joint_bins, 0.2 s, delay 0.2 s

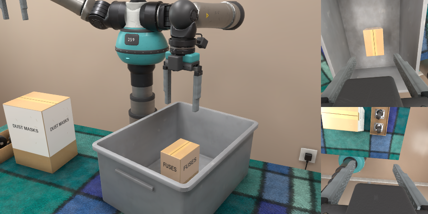R joints 137 54 -109 85 -64 112 -148, 380 -290 1207, 0 0 -100, 0 -100 0, 80. L joints 98 59 -94 79 94 -94 4, 456 348 1002, 0 0 -100, -28 -96 0, 80. Torso joints 244. Camera 1144 579 1284, -85 -36 -38, -39 92 -1

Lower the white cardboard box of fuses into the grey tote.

128 128 128 128 128 128 128 255 132 127 130 125 129 122 127 255 128
